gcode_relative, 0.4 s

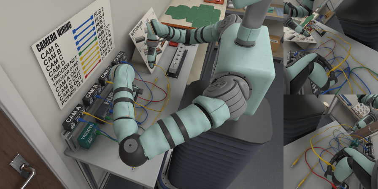R 385 -142 170, -4 -29 -96, -2 96 -29, 0, tips 15 32 89, 16 47 91, 6 37 53. L 384 156 169, -4 29 -96, 0 96 29, 0, tips 16 -31 89, 16 -46 91, 5 -37 53. Base. Camera 144 688 829, 24 -65 -72, -94 -35 0

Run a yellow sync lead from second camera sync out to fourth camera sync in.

T1 G91 G1 X-7.0 Y-0.1 Z2.7 A0.0 B-0.4 C0.0 S0.4
T2 G91 G1 X-7.0 Y-0.2 Z3.1 A-0.1 B-0.3 C0.0 S0.0
M100 (base) 14.8 0.0 0.0
